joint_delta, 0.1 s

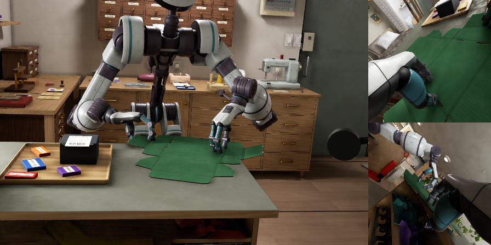R joints 9 26 9 131 79 -48 -63, 542 -190 862, 59 36 -72, 34 70 63, 41, tips 21 27 153, 30 89 155, 6 88 154. L joints 63 29 -32 109 53 -83 -7, 708 77 883, 0 0 -100, -63 77 0, 40, tips 21 -27 153, 30 -88 154, 6 -88 155. Torso joints 435. Base. Camera 2173 -510 1361, -93 27 -24, 27 96 6

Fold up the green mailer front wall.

R528524482526399451595498t500501500i500499500m500500500 L498500499497498504497499t500500500i500499500m500500500 B500500500
